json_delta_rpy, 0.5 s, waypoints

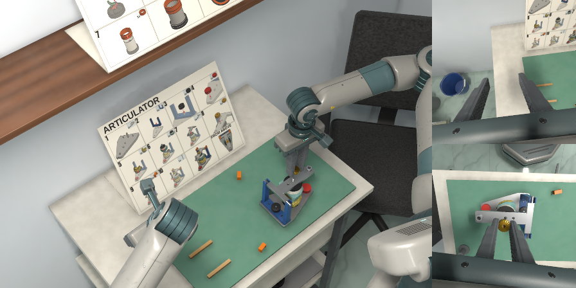R 483 -351 174, 0 0 -100, 36 93 0, 22. L 616 117 343, 55 -12 -83, -22 -98 0, 60. Camera 38 586 1522, 39 -51 -77, -81 -59 -2

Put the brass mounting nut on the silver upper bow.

{"right": {"position": {"x": -0.5, "y": 1.9, "z": -8.7}, "rotation": {"roll": 0.0, "pitch": 0.1, "yaw": 0.7}, "grip": 0.08}, "left": {"position": {"x": -0.1, "y": -0.3, "z": 0.2}, "rotation": {"roll": -0.1, "pitch": 0.0, "yaw": 0.0}}}
